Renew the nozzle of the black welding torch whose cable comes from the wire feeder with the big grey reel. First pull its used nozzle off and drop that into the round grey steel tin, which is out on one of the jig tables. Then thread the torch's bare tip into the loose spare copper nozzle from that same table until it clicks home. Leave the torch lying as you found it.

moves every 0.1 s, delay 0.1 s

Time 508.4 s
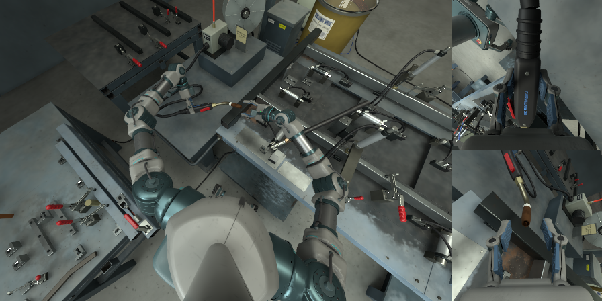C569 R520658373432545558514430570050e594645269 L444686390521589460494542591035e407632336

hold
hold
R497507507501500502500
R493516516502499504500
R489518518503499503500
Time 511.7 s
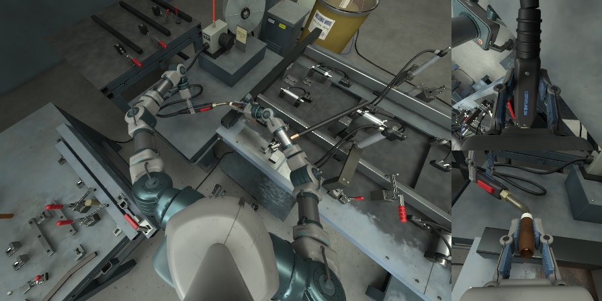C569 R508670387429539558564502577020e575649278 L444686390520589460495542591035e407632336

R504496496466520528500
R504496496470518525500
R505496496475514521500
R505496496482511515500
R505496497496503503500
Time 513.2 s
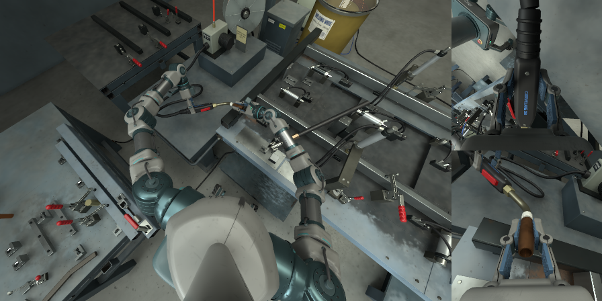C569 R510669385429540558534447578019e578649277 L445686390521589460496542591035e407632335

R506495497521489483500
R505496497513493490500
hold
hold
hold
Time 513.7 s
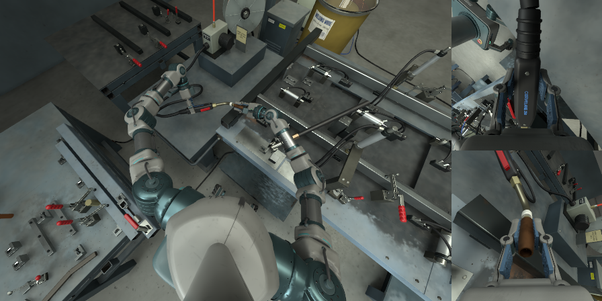C569 R511669384429539558516429568019e578650276 L444686390521589460495542591035e407632336

R504496496492506506500
R506495495482511515500
R507495495474515522500
R505495495468518526500
R503495495466520528500
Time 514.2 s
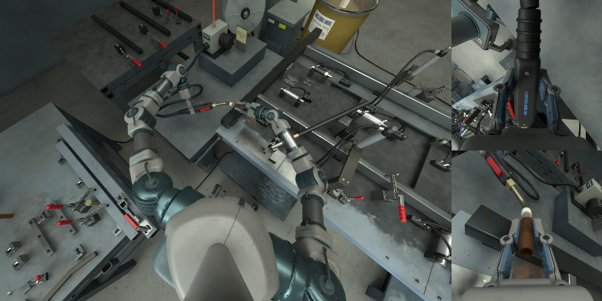C569 R513668383429540558549467581019e581649275 L444686390521589460494542591035e407632335

R503496495466520528500
R504496495471517525500
R505495494478513519500
R509492490488507510500
R514489485496502504500
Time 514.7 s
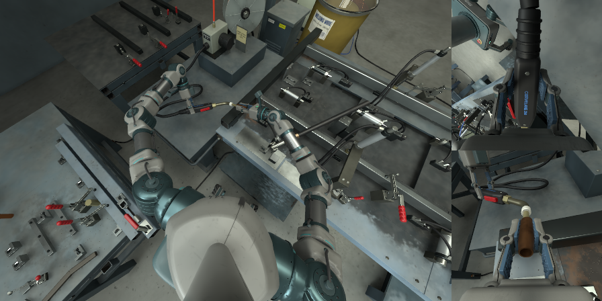C569 R515667381429540559570526567019e585648274 L444686390521589460494542591035e407632335

R518488483
R518488483
R518488484
R516489485
R510492490
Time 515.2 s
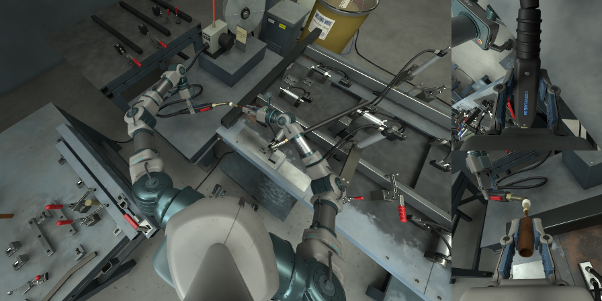C569 R524661374429539559570528566019e596647267 L444686390521589460495542591035e407632336

hold
hold
R500498498
R503497495500500499500 L501495499501500499500
R514494479499498496500 L504496502501494499500
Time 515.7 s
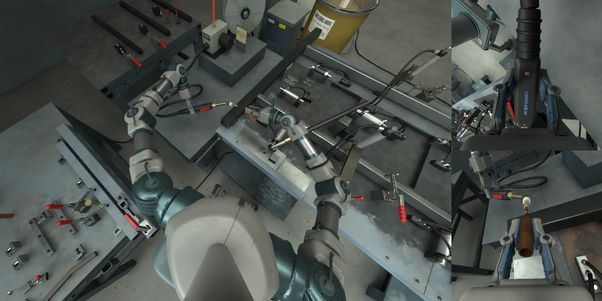C569 R525661372429540558570528566019e597646266 L444686390521589460494542591035e407632335

R526491461498495493500 L507497505500487499500
R532489453498493491500 L509497506500485499500
R533489452498492491500 L509498507501485499500
R532490453497492491500 L508499507502484500500
R532490452497493491500 L507500507501482500500e500501500
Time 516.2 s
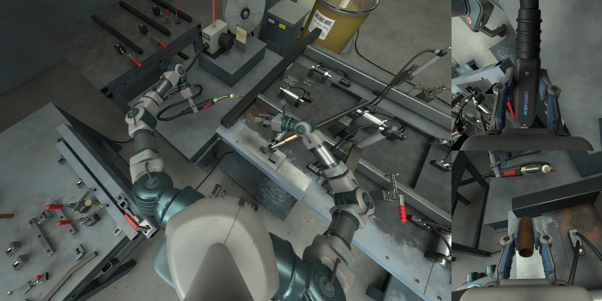C569 R540657352431551551567520571019e614640250 L448687394531589467471542586035e406633335

R531489453498493491500 L507501508501482501500e501500500
R531490453497492491500 L507505508502483502500e503503501
R532490453497492491500 L507517508505487506500e506507501
R533489452497493491500 L506529507507490510500e509511502
R533490452497493491500 L506539506508494513500e514512503
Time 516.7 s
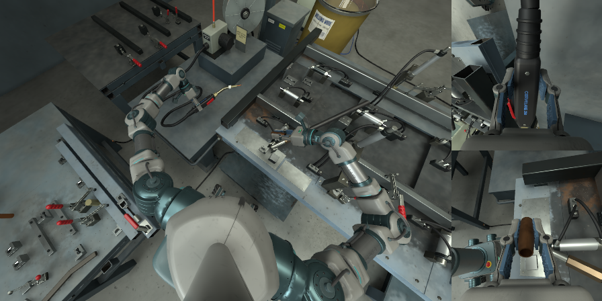C568 R556652328435564541561512578019e626632231 L451695400533592481445535576035e407636335

R532491453497492491500 L504544506509497515500e519515504
R532490453497492491500 L504545505509498516500e523515505
R532490452497493491500 L503545505509499516500e527516504
R532492452497493491500 L502539504508500514500e528516503
R533493452497493491500 L501533502507500510500e525515503
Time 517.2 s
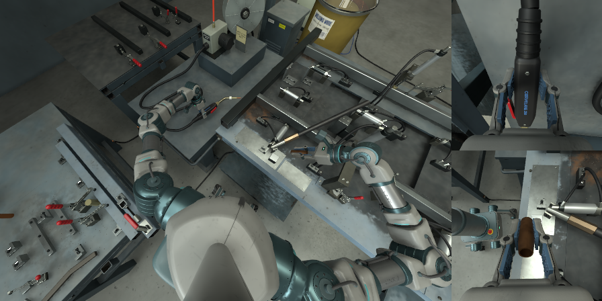C568 R573648304443576530553506585019e631623210 L453721404507600495434508575035e418644336

R533493452497493491500 L501524501505500506500e519511502
R533493453497493491500 L500515499
R533494453497492491500 L499505499
R532495452497492491500 L499498499
R533495452497493491500
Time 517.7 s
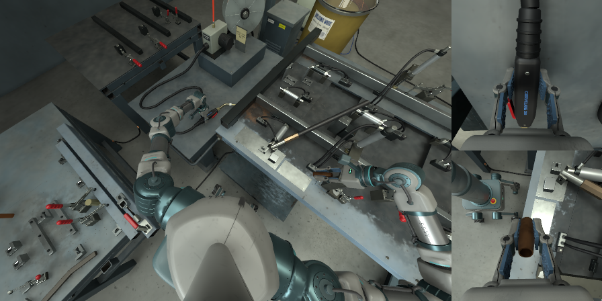C568 R591645279454586520542501591019e629615188 L453732405500600500433500575035e423648337

R533496452497493490500
R533497452497493490500
R533497452497493491500
R533497452497493491500
R533498452497493490500
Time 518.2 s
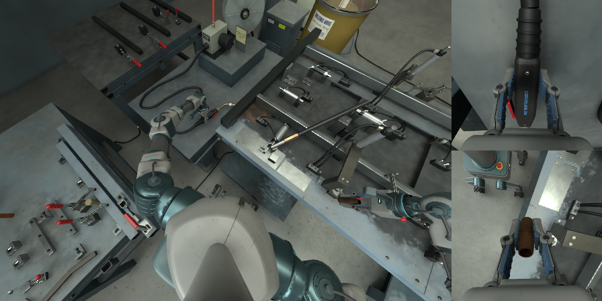C568 R608644255467594512531498595019e621607167 L453732405500600500434500575035e423648337

R533498452497493490500
R533498452497493491500e480491471
R532497452498493491500e479492474
R533497452498493490500e478492475
R533498452497494490500e479492479
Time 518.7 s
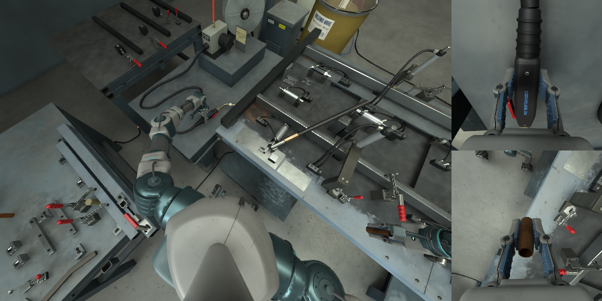C568 R626644230483598506518497598019e608601150 L453732405500600500434500575035e423648337

R532498452497494490500e479493481
R532497452497493490500e479494482
R530497455497493491500e482496485
R519498471498496494500
R507498489
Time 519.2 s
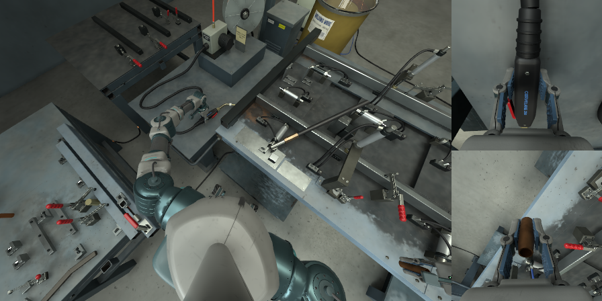C568 R643643207499600501506500600019e597598141 L453732406500600500434500575035e423648338

hold
hold
hold
hold
R499499499
R498500500
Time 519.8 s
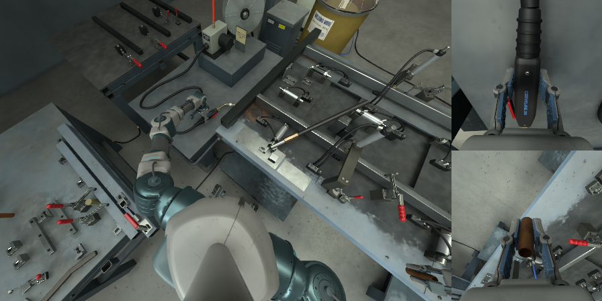C568 R644643206500600500506500600019e597598140 L453732405499600500434500575035e423648337

hold
hold
hold
L500499499500500500534
hold
L499498499
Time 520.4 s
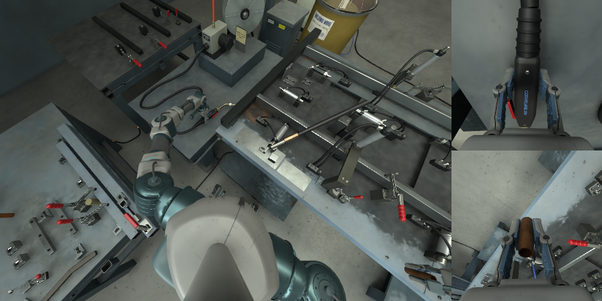C568 R643644206500600500506500600019e597598141 L454732406499600500433500575047e424648338

hold
hold
hold
hold
hold
L500488499
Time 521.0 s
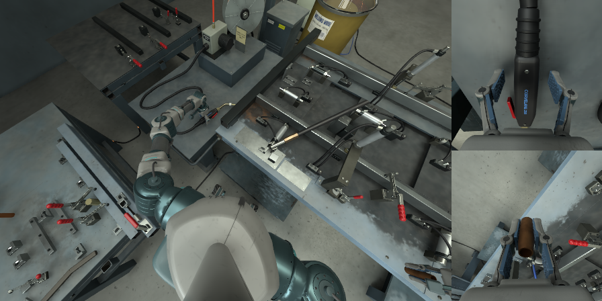C568 R643644207500600500506500600019e597598141 L453732406499600500434500575070e424648338

L500467499
L498449500
L498442499
L499442498
L499443496e485476502
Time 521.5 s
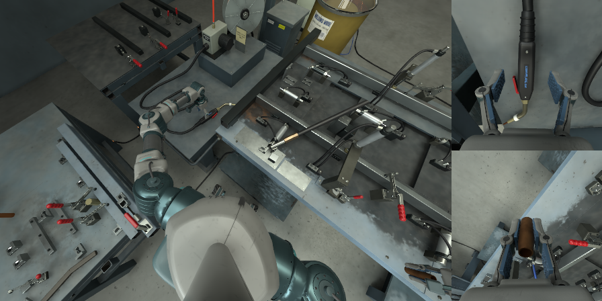C568 R643644207500600500506500600019e597598141 L454708406499600501434499575070e413639338

L499443493e486477502
L499443490e486478500
L499444488
L499443487
L499444487
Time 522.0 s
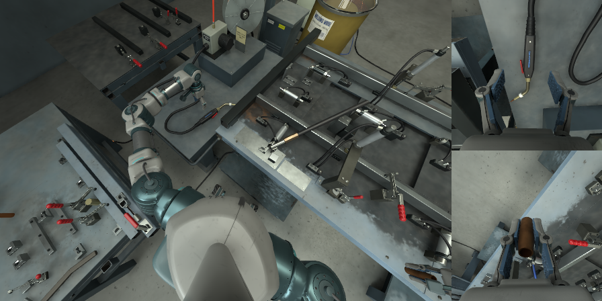C568 R643644207500600500506500600019e597598141 L454678400499600501434499575070e404627338

L499444486
L499445486
L500445486
L499454489
L499475494
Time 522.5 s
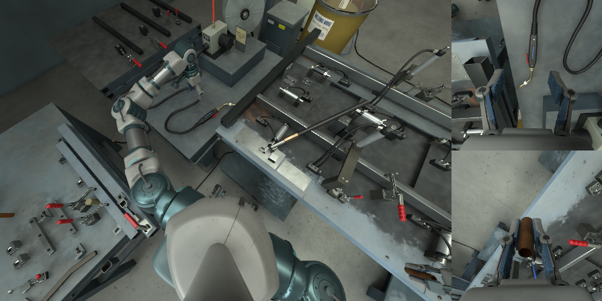C568 R643644207500600500506500600019e597598141 L454651394500600501434499575070e401618338

hold
hold
hold
hold
hold
L497500500e499496500
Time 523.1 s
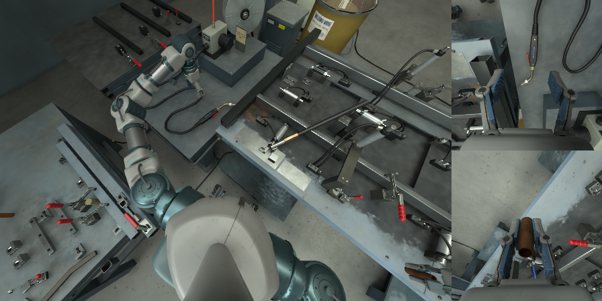C568 R643644207500600500506500600019e597598141 L454649393500600500434500575070e402618338

Le499496500
hold
hold
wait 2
B497500503
B492500510
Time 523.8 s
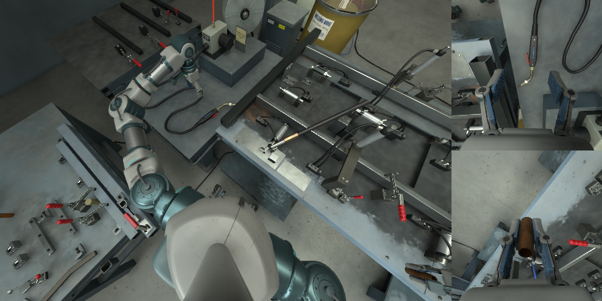C568 R643643206500600500506500600019e597598141 L453649393500600500434500575070e401617337

L498498499 B486501518
B481501525
B476501531
B470501538
B465500545
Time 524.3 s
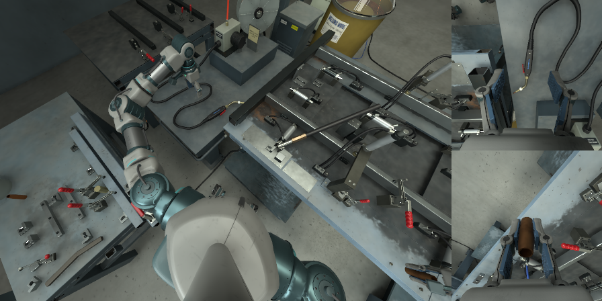C568 R643643206500600500506500600019e597598140 L453649393499600500434500575070e401616337

B460500551
B456500557
B452500563
B449499567
B445499571
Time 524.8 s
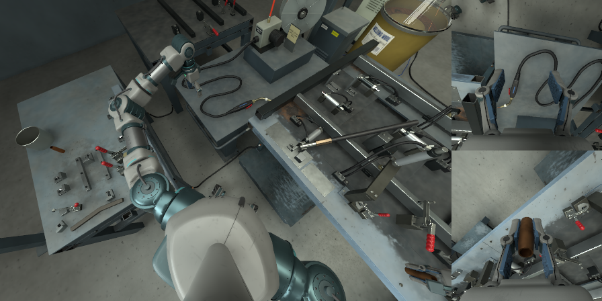C568 R643643206500600500506500600019e598598141 L453649393500600500434500575070e397616332

B442499575
B439499579
B438499580
B436499583
B435499584
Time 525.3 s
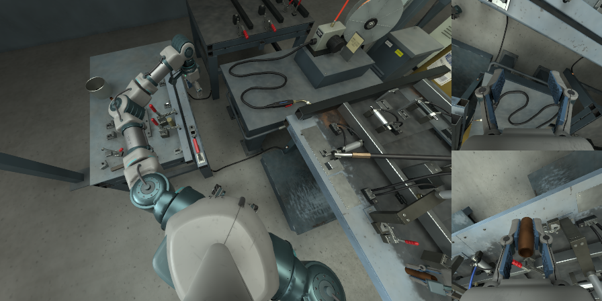C568 R644643206500600500506500600019e598598140 L454649393500600500434500575070e402617337

B435498585
B435498584
B436498583
B437499582
B438499580
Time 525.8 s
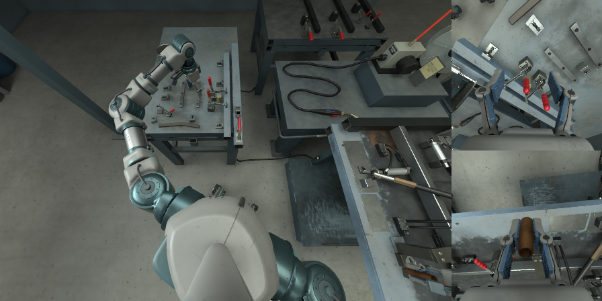C568 R644643206500600500506500600019e599598140 L454649393500600500434500575070e402617337

B440499577
R500499498 B443499574
B447499570
B450499565
B454500560
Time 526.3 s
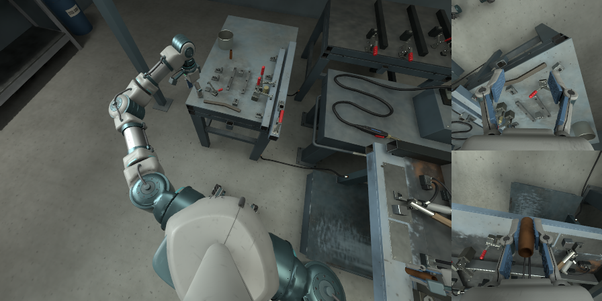C568 R644643206500600500506500600019e599598141 L454649393500600500434500575070e399617333

B458500555
B462500549
B467501543
B472501536
B477501529
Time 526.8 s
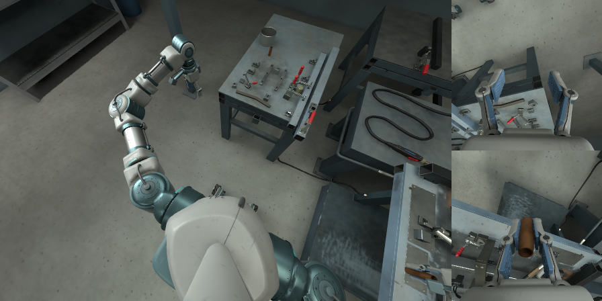C568 R643643207500600500506500600019e598598141 L454649394500600500434500575070e400617336

B483500522
B489500515
B494500508
B500499505
B508497510
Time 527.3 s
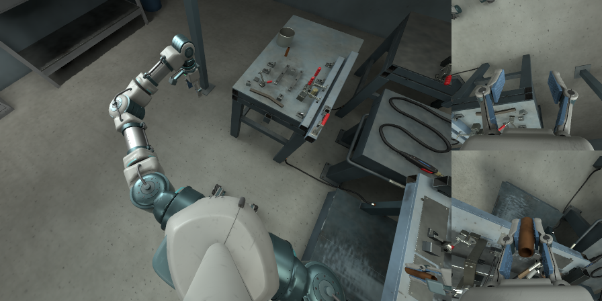C568 R643643207500600500506500600019e598598141 L453649394500600500434500575070e402617338

B516495519
B524492528
B531489538
B538487548
B544486556
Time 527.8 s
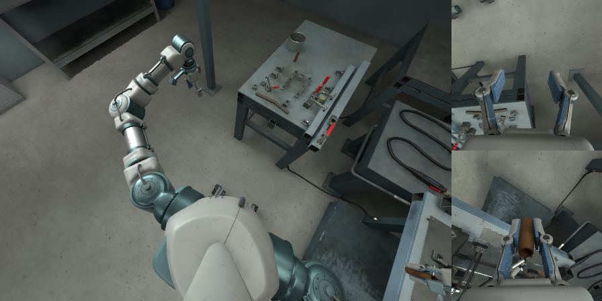C568 R644643207500600500506500600019e602598145 L454649394500600500434500575070e402617338

B549485562
B554484568
B559483574
B561482578
B562481579
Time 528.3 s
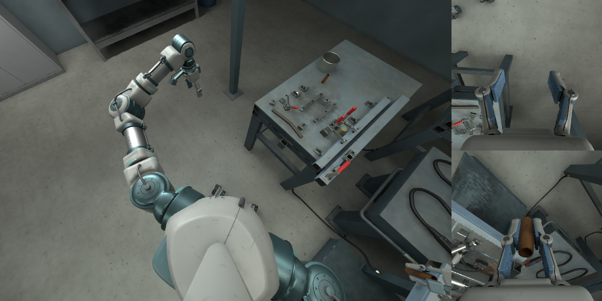C568 R643644207500600500506500600019e602598147 L453649394500600500434500575070e400617338

B565481581
B564481581
B563481580
B561482577
B558483572
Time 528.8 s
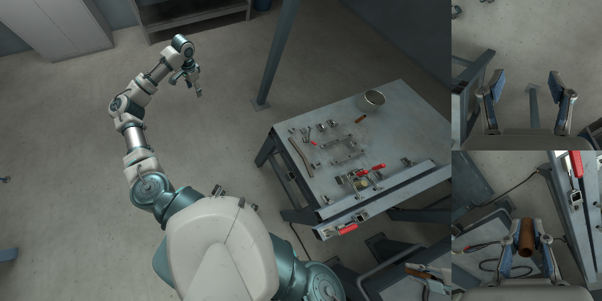C568 R642644207500600500506500600019e601598147 L452649394500600500434500575070e399617337

B554484568
B548485562
B542486554
B536488546
B529490538
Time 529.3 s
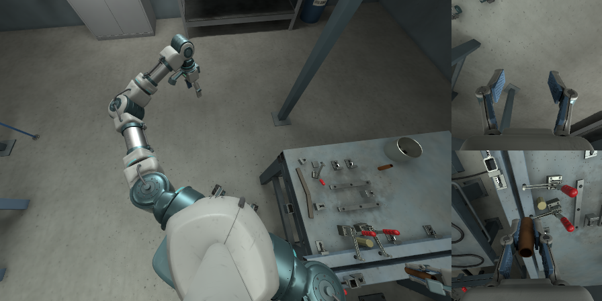C568 R642643207500600500506500600019e599598144 L452649393500600500434500575070e399617337

B522493528
B514495518
B506498509
hold
B501500501
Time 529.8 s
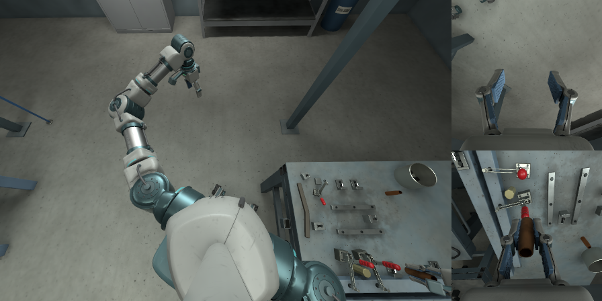C568 R642643206500600500506500600019e596598140 L452649393500600500434500575070e400616337

B502499502
B503498503
B503498504
B504498505
B505498506
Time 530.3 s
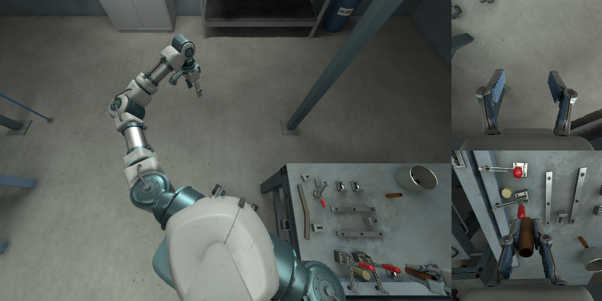C568 R643643206500600500506500600019e598598141 L453649393500600500434500575070e401617337

B506498508
B507498509
B508498509
B508497510
B508497511
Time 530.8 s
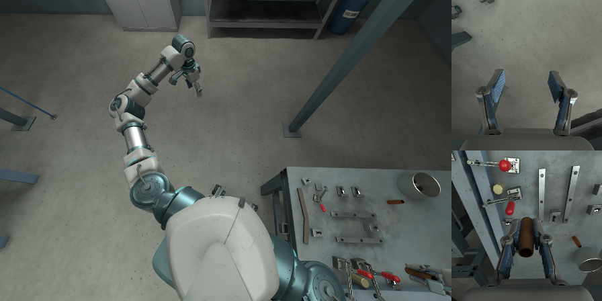C568 R643643206500600500506500600019e598598142 L453649393500600500434500575070e401617337

B509497512
B510497512
B510496512
B510496513
B510496513
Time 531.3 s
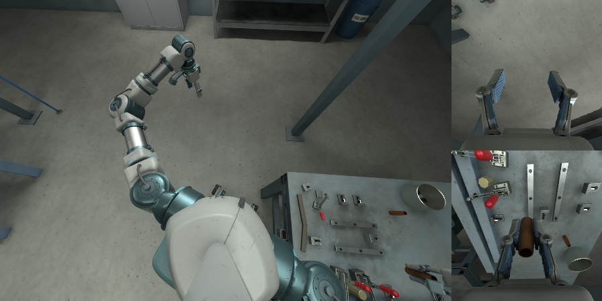C568 R643643206500600500506500600019e597598141 L453649393500600500434500575070e401617337

B510497513
B510497513
B510496513
B510496513
B510496513
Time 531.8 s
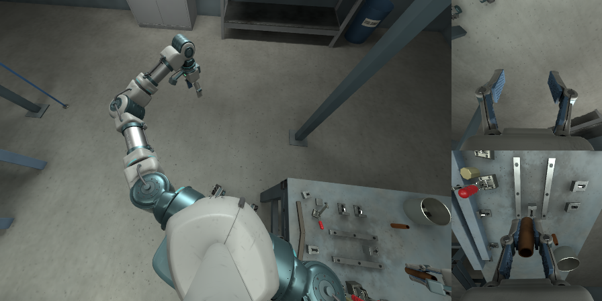C568 R643643206500600500506500600019e598598142 L453649393500600500434500575070e401617337

B509497512
B509497511
B509497511
B508497511
B507497510
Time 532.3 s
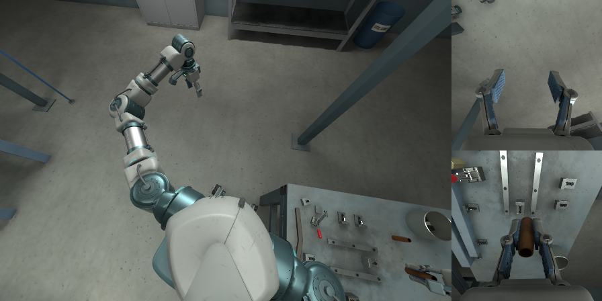C568 R643643206500600500506500600019e598598141 L453649393500600500434500575070e401617337

B507497509
B506498508
B505498507
B505498506
B504499505
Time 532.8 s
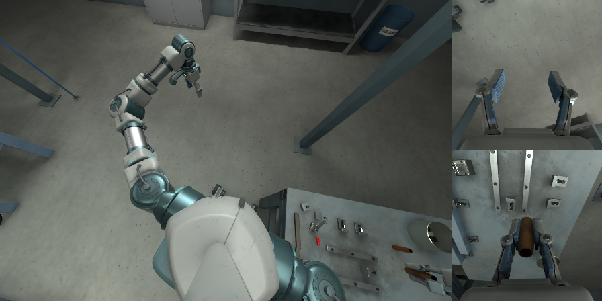C568 R643643206500600500506500600019e598598141 L453649393500600500434500575070e401617338

B503499504
B502499503
hold
hold
hold
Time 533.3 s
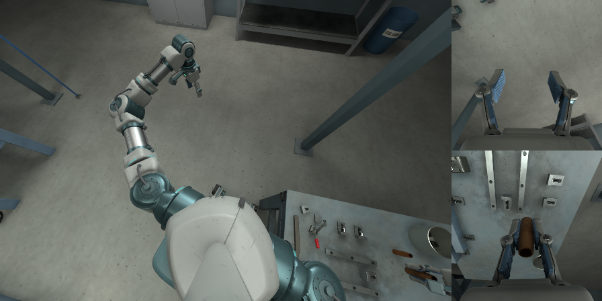C568 R643643206500600500506500600019e597598141 L453649393500600500434500575070e401617338

hold
hold
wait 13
R519506503500500495500
R539514507499500490500
R547518510499500489500
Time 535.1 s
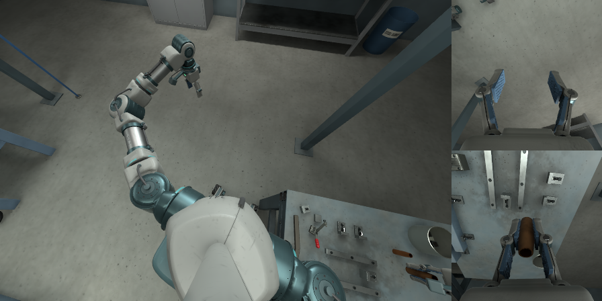C568 R649646208504600500506500600019e601599144 L453649394500600500434500575070e402617338

R547518510499500488500
R547517508499500487500
R546516508500500487500
R546516509500501487500
R546516509500501487500
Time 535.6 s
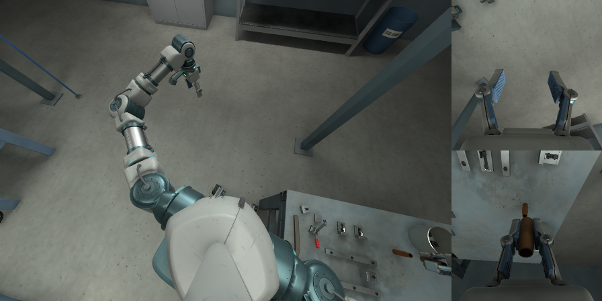C568 R677657213526596498507500600019e610602153 L453649393500600500434500575070e401617338

R547516509499500487500
R547516509499500487500
R546516509499500487500
R546516509499500487500
R546516509499500486500
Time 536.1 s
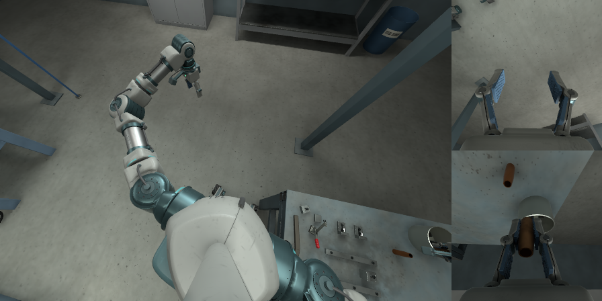C568 R700666218544590496508501600019e620608165 L453649393500600500434500575070e401616337

R542514509500500487500
R526508505500500492500
R508500501
hold
hold
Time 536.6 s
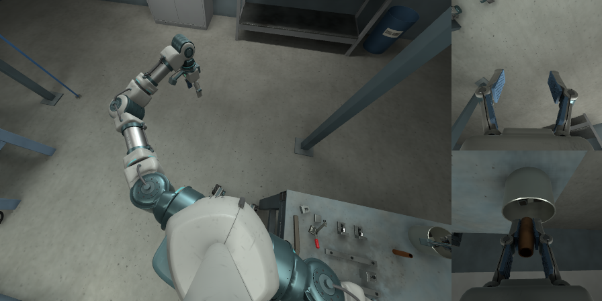C568 R714672221556583495508500600019e623612172 L453649393500600500434500575070e400616337

R499498500
hold
R507502500
R522509500
R531517501
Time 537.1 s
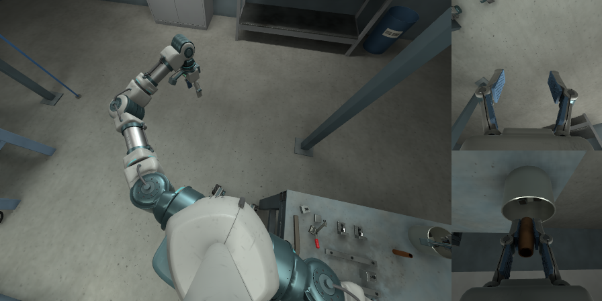C568 R718673221556583495508500600019e625614177 L453649393500600500434500575070e401617337

R531521502500500499500
R522523501
R510525499
R502520498
R499508499
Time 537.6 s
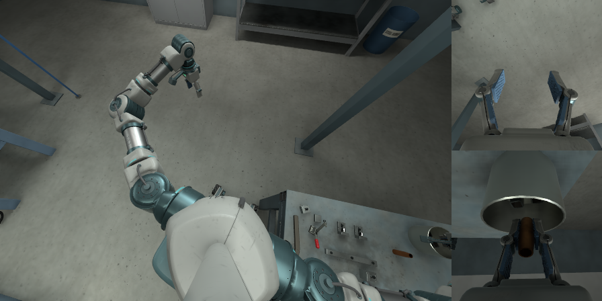C568 R729686221556583495508500600019e628623190 L453649393500600500434500575070e400616337

R498500500
hold
hold
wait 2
R498497501e500496504
R498496501e501497504
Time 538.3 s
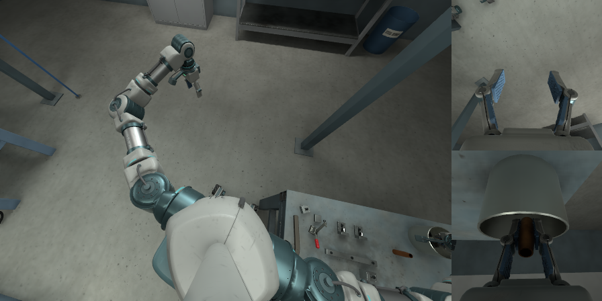C568 R729688222556583495508500600019e628623190 L453649393500600500434500575070e400616337

hold
R498498499
hold
R498498499500500500527
hold
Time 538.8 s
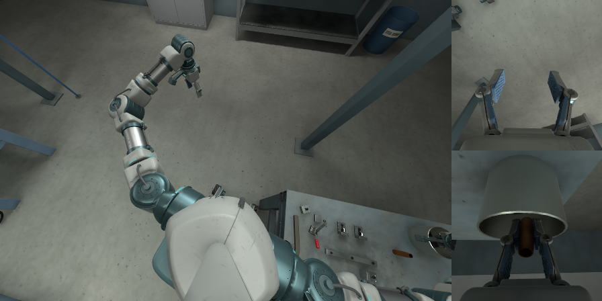C568 R729688222556583495508500600020e628622190 L453649393500600500434500575070e400616337

hold
hold
hold
hold
hold
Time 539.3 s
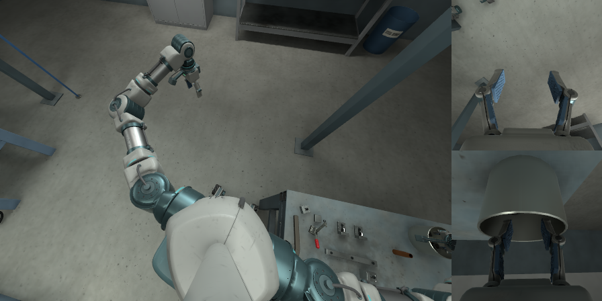C568 R729688222556583495508500600046e628622190 L453649393500600500434500575070e400616337

hold
R499496500
R498491500
R496484500
R493468499
